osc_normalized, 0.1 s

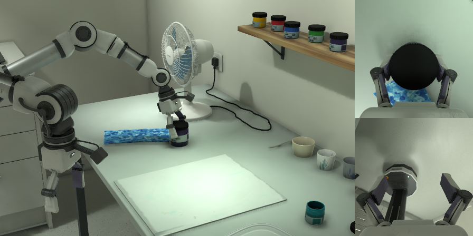R 680 -247 239, 0 0 -100, 0 -100 0, 96. L 646 581 50, 34 -5 -94, -16 -99 0, 71. Camera 1234 -1062 806, -32 87 -37, 94 33 -2

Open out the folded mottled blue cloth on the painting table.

[0.002, 0.002, -0.001, 0.000, 0.000, 0.000, -1.00, 0.000, 0.001, 0.033, 0.000, 0.000, 0.000, -0.32]
